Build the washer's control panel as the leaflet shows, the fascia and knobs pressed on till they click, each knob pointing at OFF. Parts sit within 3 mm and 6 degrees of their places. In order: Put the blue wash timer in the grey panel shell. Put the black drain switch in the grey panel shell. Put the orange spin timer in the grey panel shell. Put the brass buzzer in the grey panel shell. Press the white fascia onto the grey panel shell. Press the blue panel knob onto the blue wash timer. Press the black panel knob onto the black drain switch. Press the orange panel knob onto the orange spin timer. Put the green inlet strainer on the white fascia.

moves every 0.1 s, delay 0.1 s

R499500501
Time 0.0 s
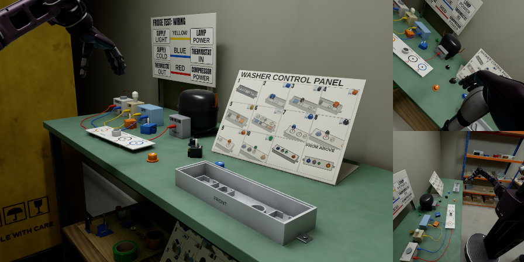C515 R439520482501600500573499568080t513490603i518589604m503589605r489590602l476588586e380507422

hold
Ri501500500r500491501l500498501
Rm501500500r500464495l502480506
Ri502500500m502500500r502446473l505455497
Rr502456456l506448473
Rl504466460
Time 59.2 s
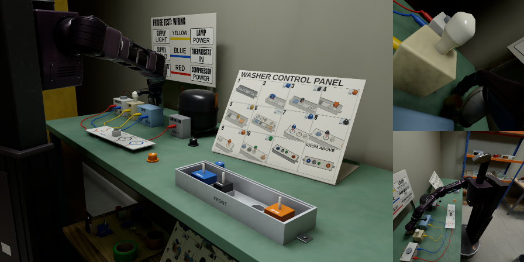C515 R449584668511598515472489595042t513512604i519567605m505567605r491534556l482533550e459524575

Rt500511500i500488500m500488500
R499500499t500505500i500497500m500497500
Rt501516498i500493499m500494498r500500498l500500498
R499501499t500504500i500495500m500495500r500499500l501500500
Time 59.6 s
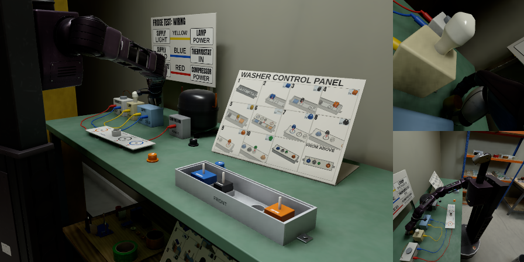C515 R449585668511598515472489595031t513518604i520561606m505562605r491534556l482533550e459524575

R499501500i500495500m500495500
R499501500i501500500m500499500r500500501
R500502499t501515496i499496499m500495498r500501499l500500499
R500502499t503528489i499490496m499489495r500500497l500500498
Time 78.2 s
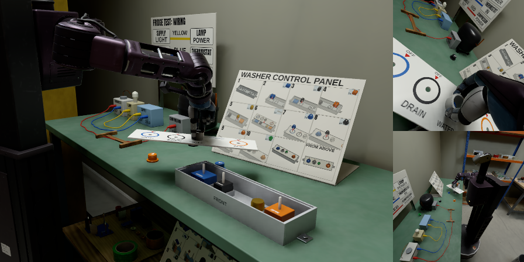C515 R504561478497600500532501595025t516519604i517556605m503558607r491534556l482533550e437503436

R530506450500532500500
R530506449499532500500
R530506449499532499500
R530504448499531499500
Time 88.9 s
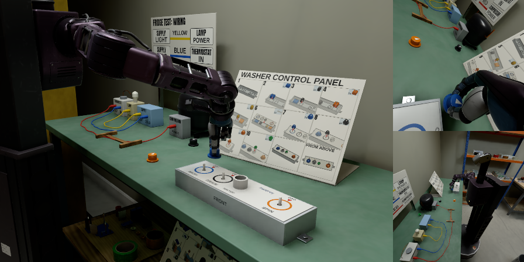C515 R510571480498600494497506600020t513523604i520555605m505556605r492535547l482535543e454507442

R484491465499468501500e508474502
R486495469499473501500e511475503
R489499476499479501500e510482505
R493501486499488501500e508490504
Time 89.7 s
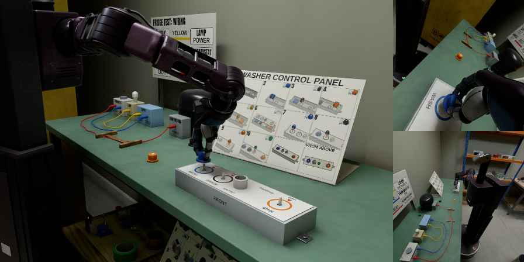C515 R503569466499600492456507589020t513523604i520555605m505556605r492536547l481535542e457496443

R499503500502498497500
R499506499504498494500e496500498
R499506499503499495500e498499499
R499505500e502499501
R499503501e504499502
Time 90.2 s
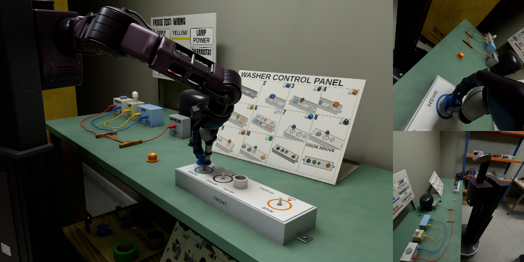C515 R503571465505600496455506589020t513523604i520555605m505556605r492536547l481535542e456496442

R500501501e502500501
hold
Rt501523491i499490497
hold
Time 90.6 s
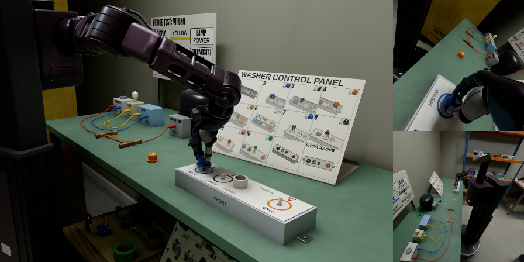C515 R503572465505600496455506589020t513523604i520555605m505556605r492536547l481535542e456496442

R499502502
R499505502498499501500e507498504
R499508502e508496505
R500508502e508497505
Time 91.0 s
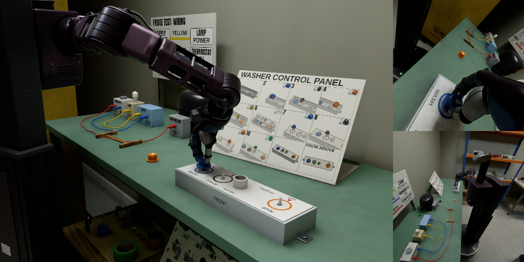C515 R503573465504600495454507588020t512524604i521555605m505557605r492536547l481535542e458495443

R500506501
R499505501
R499505501
hold
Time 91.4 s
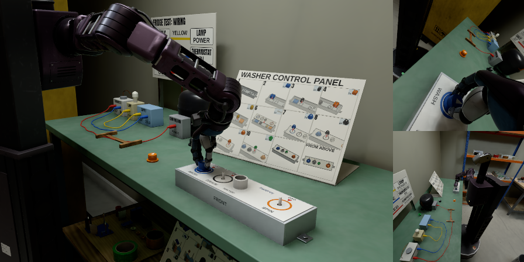C515 R503575465504600495454507588019t512523604i520554605m505556605r492536547l481535542e460495444

R500503501
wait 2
R500501501t501512497i499496499m500495499
R500499501t500499500i500499500m500499500
R500498500t500498500i500502500m500502500
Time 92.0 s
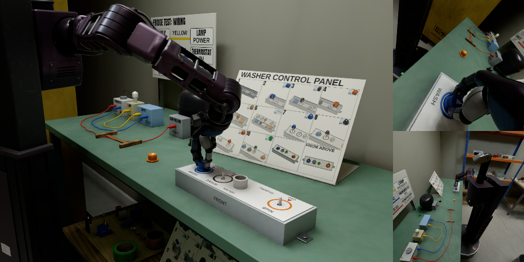C515 R503575465504600495454507588021t512522604i520554605m505556605r492536547l481535542e460495444

R500495501t500497500i500504500m500504500
R499485503t500492500i500510500m500510500r500500501l500500501
R498476508500502500500t501491500i499511500m500510500r500498503l501498503
R494480525501506501500t501494500i499508500m500505500r500499505l500499503
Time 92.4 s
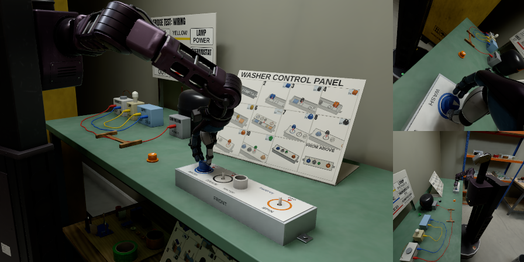C515 R503570466504600494454507589036t512515604i520563605m505565605r492535548l482535543e458492443

R490489544501509501500t501498500i500503500r500499503l501498505
R489495559502510502500l500500503
R490497566502509502500r500500502
R492499568501506502500l500500501
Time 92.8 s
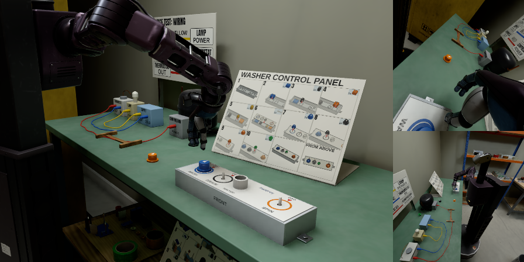C515 R500567487501600496466505594041t512512604i520566605m505566605r492534552l482534548e458489444

R494501569500503503500l500500501
R497502569500501503500r500500502l500500501
R499503568499499503500l500500501
R500503570499498503500r500500502
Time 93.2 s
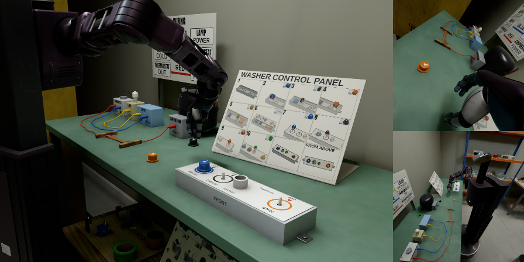C515 R499568514497600494468504595041t512513604i520566605m505566605r492534554l482534549e471490452

R500504569499497504500l501499501
R500505569498497504500
R500506567498497503500
R500509562498497502500
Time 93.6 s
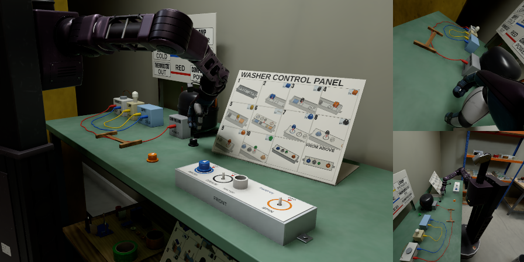C515 R499569539492599492464505593041t512513604i520566605m505566605r492534555l482533550e484496465

R500514553499497502500
R499519534
R498521516500499500500
R498514504
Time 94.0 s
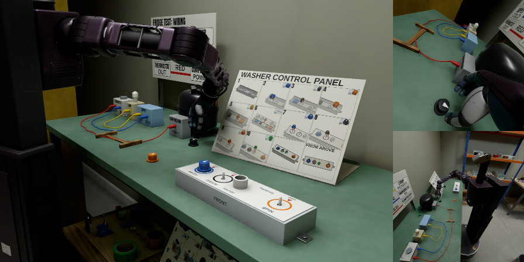C515 R499577558490599489460506592041t513513604i520566605m505566605r492534555l482533550e494505484

R499505501500500500500
hold
hold
hold
hold
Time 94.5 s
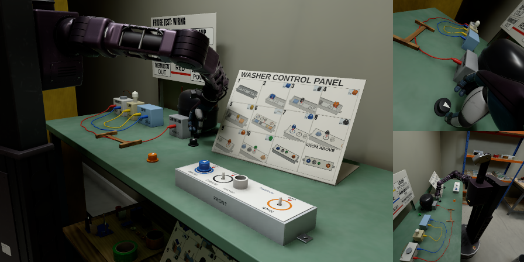C515 R499578558489599489460506592041t513513604i520566605m505566605r492534555l482533550e494506485

hold
R498499499
hold
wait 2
R496509499m500501500
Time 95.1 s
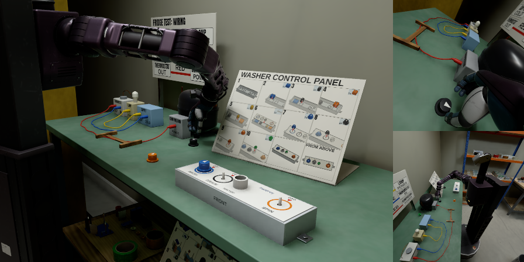C515 R499578557490599490460506592041t513513604i520566605m505566605r492534555l482533550e494506484

R494518498501500500500
R495520499
R497517499
R498510499
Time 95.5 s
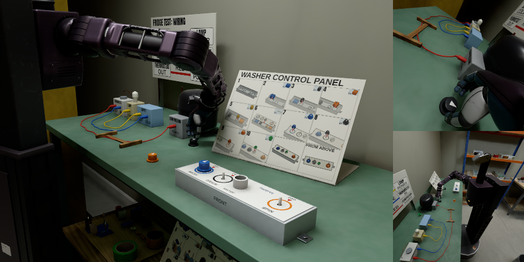C515 R497585557489599490460505592041t513513604i520566605m505566605r492534555l482533550e494508485

hold
hold
hold
R499500501t500512500i499489500m500489500
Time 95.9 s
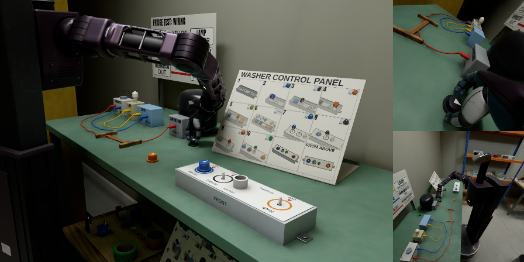C515 R497587556489599490460505592041t513513604i520566605m505566605r492534555l482533550e494508486

hold
Rt500511500i500489500m500489500
R499501500t500502499i500499500m500499500
Rt501511497i499497499m500497499r500500498l500500499
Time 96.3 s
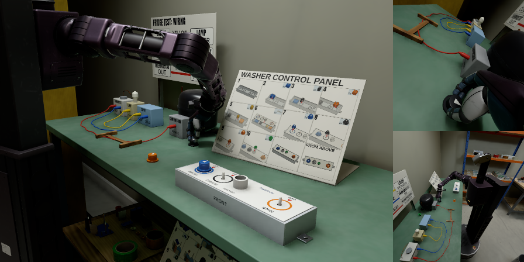C515 R497587557489599490460505592023t512521605i520557605m505557605r492534555l482533550e494508486

R499501500t502520494i498493498m499494497l500500498
R499501501t502522492i499490497m499491496r500500497
R499501501t502522493i499487497m499489496l501500498
Rm500489496r500500498l501500498
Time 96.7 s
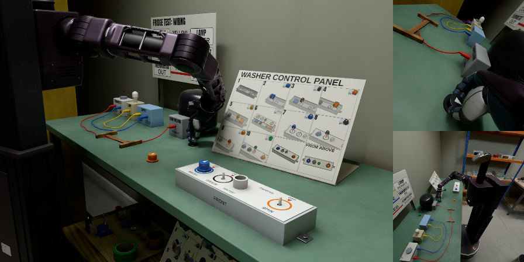C515 R497587557489599490460505592020t513524604i520557605m505557604r492534553l482533548e494509486

Rr500500498
Rt502521492r500500498l500500498
hold
Rr500500498l500500498
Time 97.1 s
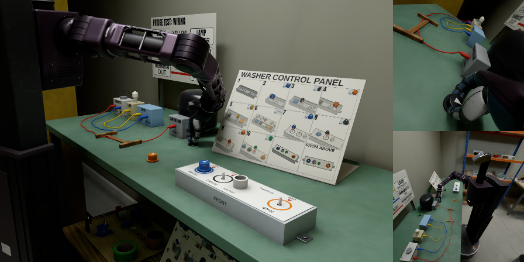C515 R497587557489599491460505592020t512524604i520556605m505556604r492534551l483533546e494509486

R499492500500499500500
R499478500
R499465500500494500500t502517494i498490496m500491497r499501498l500501499
R500461501500486500500t502514496i498491497m500493498
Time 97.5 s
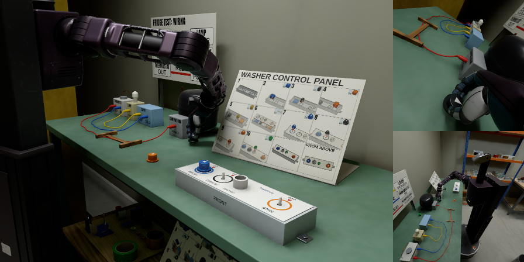C515 R497580557490599490458504590020t512524604i520556605m505556604r492534549l483533544e494506484

R501465501499479500500t502515495
R502473502499475500500t502518494i499490497m500492497r500501499l500501499
R501482502499476500500t502521493i499489497m500491497
R501489501500481500500i499488497r500501499
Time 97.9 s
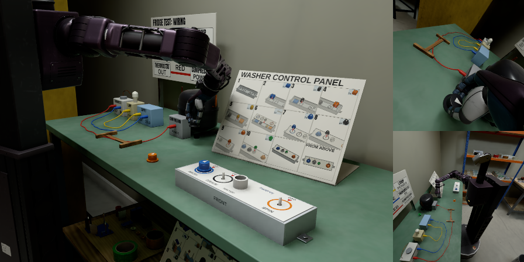C515 R497568557494599487431505573020t512524604i520556605m505556605r492535547l482534543e495505487

R500494500500488500500t502518494i498490497m500492497r500501499l500501500
Rt502514496i498492498m500493498
hold
hold
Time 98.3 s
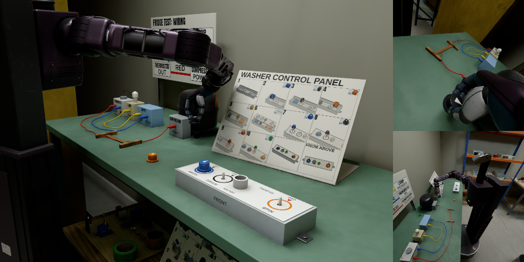C515 R497567556495599487424505565020t512524604i520556605m505556605r492536547l482535543e496506489

B498498498
B493491491
B484481481
B476471472
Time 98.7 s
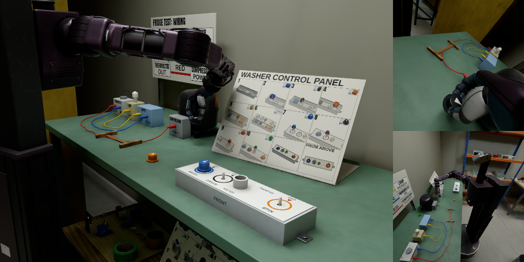C515 R499567552495599486425505566020t512523604i520556605m505556605r492536547l482535543e496506486

B469464464
B464458458
B460455455
B458452452
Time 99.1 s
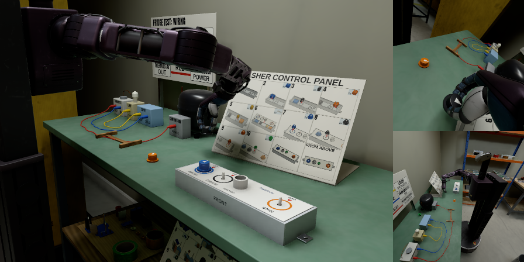C515 R509567511493599487435505576020t512523604i520556605m505556605r492536547l482535543e497506445

B458452452
B461456455
B465460459
B472467466
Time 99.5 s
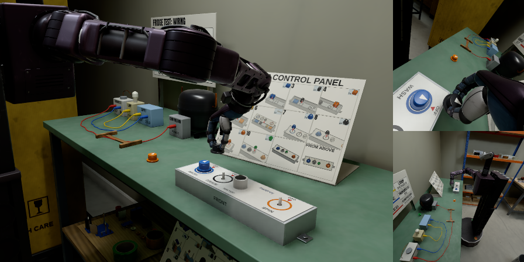C515 R513567468491599489446505584020t512523604i520556605m505556605r492536547l482535543e493506405

B478474474
B486484484
R500500504499500500500 B494493493
hold
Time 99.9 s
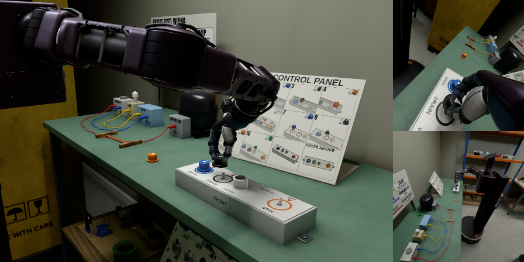C515 R513567451491599489450505587020t512523604i520556605m505556605r492536547l482535543e489506389

hold
hold
R500500497
hold
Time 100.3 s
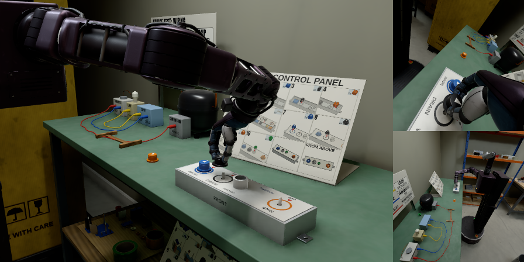C515 R513567452491599489450505587020t512523604i520556605m505556605r492536547l482535543e489506389

hold
hold
R500503501502492499500
R502507500503484498500
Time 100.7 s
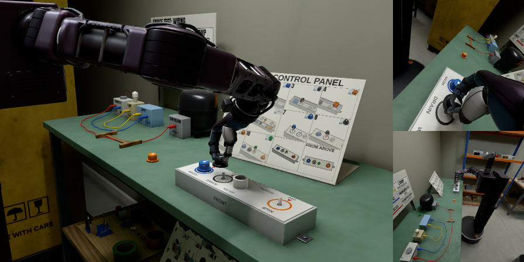C515 R513567452492599489447505585020t512523604i520556605m505556605r492536547l482535543e490506389

R503505499504483498500
R503502499503486499500
R501499499502492499500
hold
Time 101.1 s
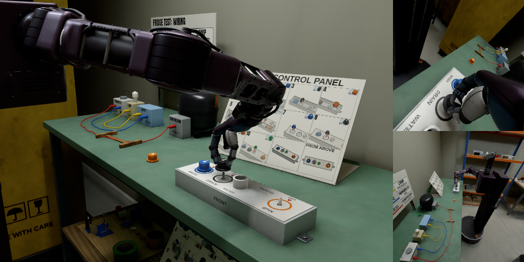C515 R514569451495600492432502573020t512523604i520556605m505556605r492536547l482535543e491508392

R499499500
hold
hold
R500503501499500501500
R500506501
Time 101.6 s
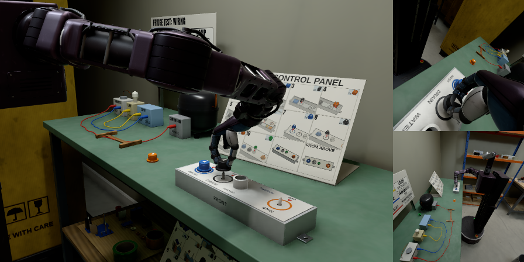C515 R514569451496600493432502573020t512523604i520556605m505556605r492536547l482535543e491508392

R499508501
R499506501
R499504500
R499501500
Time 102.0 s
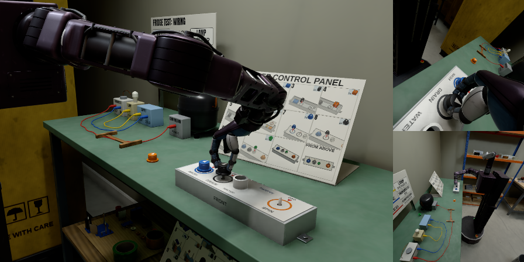C515 R515572451495600492431502573020t512523604i520556605m505556605r492536547l482535543e492509393

hold
hold
R499503500500501500500
R499507500
R499508501
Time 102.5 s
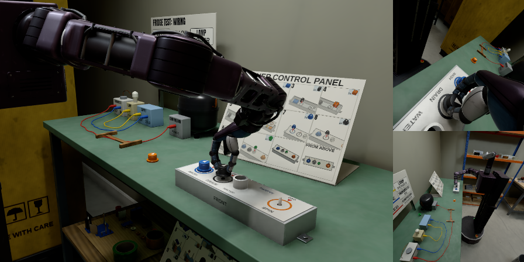C515 R514573451494600492432502573020t512523604i520556605m505556605r492536547l482535543e492509393

R499507501
R499506501
R499505501
Rt502516495i499490497m500492497
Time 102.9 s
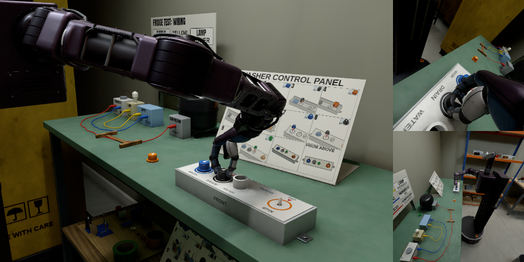C515 R514575451495600492432502573020t513523604i520556605m505556605r492536547l482535543e492510394

Rt502519494i499489496
Rt502521493i499488496m499491496
hold
Ri498489497
R499502500t501511498i499495499m500496499
R499500500t501500500i499500500m501500500
R499499501t500498500i500502500m501502500
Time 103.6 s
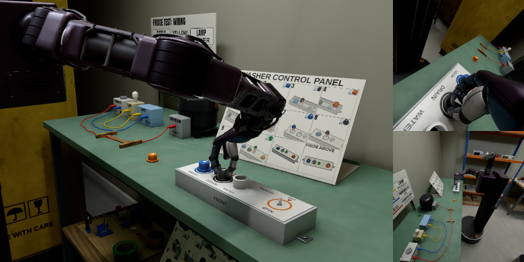C515 R514575451495600492432502573021t512522604i520556605m505556604r492536547l482535543e492510394

R499498501t500496500i500504500m501504500
R499491501t500492500i500508500m500509500r500500501l500500501
R497480503t500491500i500509500m500509501r500498505l500498504
R488477513500499500500t500494500i500506500m500506501r500499504l500499503
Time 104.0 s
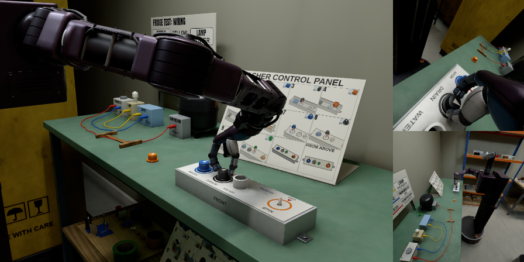C515 R514572452495600492432502573036t512515604i520563605m506564604r492535548l482535544e492509393

R475484528501499499500t500498500m500502501r500498504l501498504
R464493541501498499500r500499504l500500502
R458498547502498498500r500499504e508502514
R455500549502498498500r500500503l500500501
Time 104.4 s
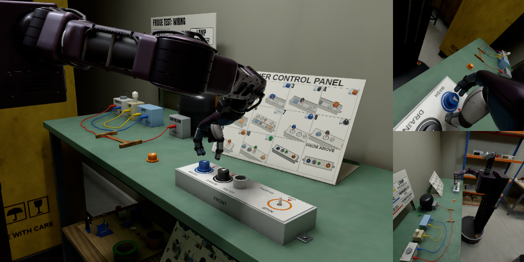C515 R504568463496600493431503572040t512513604i520566605m506566605r492534553l482534548e492509394

R454501551502498498500l500500501
R455504551502498499500l501499502
R457507551502498498500
R459510551502499498500
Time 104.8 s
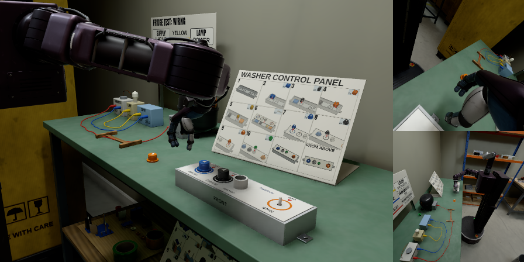C515 R484569487500600495428504570040t512513604i520566605m506566605r492534555l482533549e499514409

R460513551502499498500e509515548
R463513550
R464510550501499498500
R470509542
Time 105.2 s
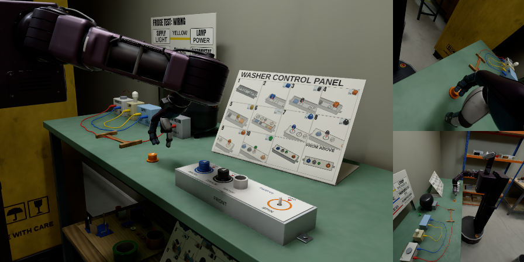C515 R469574507502600496427504569040t512513604i520566605m506566605r492534555l482533550e501520430

R479510530501500498500
R488509516
R494505506
hold
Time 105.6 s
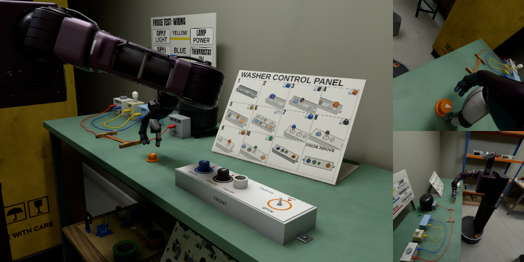C515 R463577516504600496428505569040t512513604i520566605m506566605r492534555l482533550e500523439

hold
hold
R500510501501500500500t500499500m500501500
R500521500
R500524500
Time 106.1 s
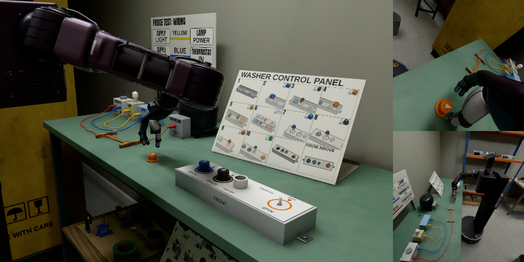C515 R464580516504600497428504569040t512513604i520566605m506566605r492534555l482533550e500526439

R500518500501500499500
R499510500
hold
hold
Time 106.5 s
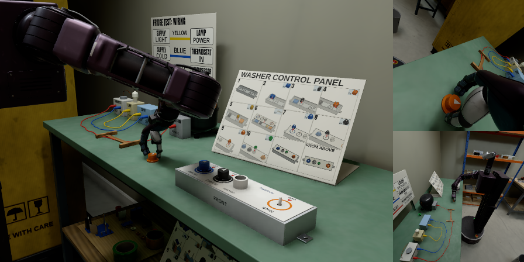C515 R464587516504600498428504569041t512512604i520566605m506566605r492534555l482533550e499528439

hold
R499500501t500512500i500488500m500488500
R499501501
Rt500512500i500489500m500488499
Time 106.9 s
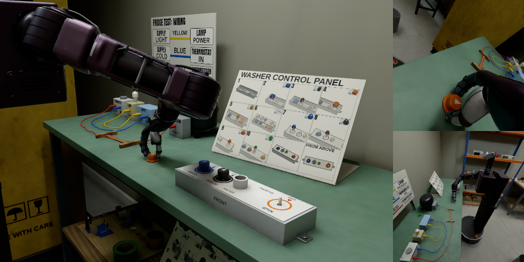C515 R464587516504600498428504569025t512520605i520558605m506558606r492534555l482533550e498529439

R499501500t501505499i499499500m499497499
R499501500t501513496i499496498m499495497r500500498l500500498
R499502500t502522492i498492497m499491496
Rt502522492i499490497m500490496r500500497
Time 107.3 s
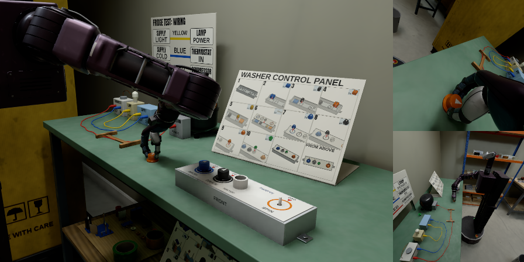C515 R464587516504600498428504569021t513523604i520556605m505556605r492534554l482533548e498529439

R499502500t502521493i499489497m500489496l501500498
Rm500488496r500500498
Rt501520493i498489497r500500498l501501498
Ri498490497r500500498l500500498
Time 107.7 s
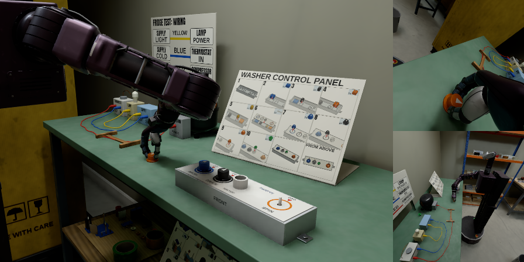C515 R464587516504600499428504569019t513523604i520555605m505556605r492534551l483533545e498529439

hold
Rm499490496r500500498l500500498
R501495499
R504485497499500500500
R515480490r500501498l500501499e507484488
R530484477499499501500e507482474
